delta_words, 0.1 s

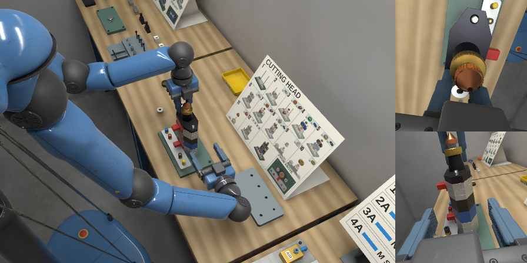R 24 961 665, -43 1 90, 90 0 43, 76. L -47 903 816, 0 100 0, -91 0 -43, 28. Base. Camera 1105, 0 79 62, 100 0 0

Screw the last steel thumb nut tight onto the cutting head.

R left 1 away 1 tipaway 0 L left 9 up 1 away 28 tipaway 0 close 1 B500500500
